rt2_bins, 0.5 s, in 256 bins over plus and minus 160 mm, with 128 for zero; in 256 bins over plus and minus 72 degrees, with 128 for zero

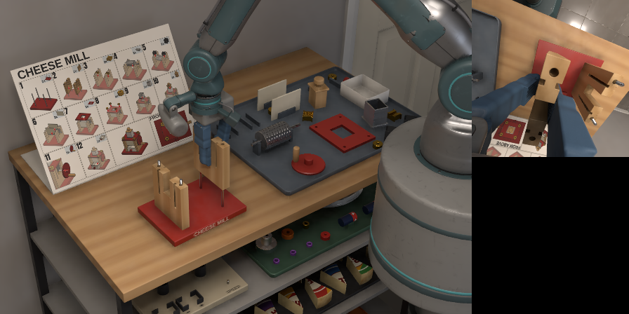R 438 333 136, 0 0 -100, -7 100 0, 19. Base. Camera -759 1073 1165, 67 -46 -59, -56 -83 1

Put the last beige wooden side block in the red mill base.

0 128 128 118 128 128 128 227 128 128 128
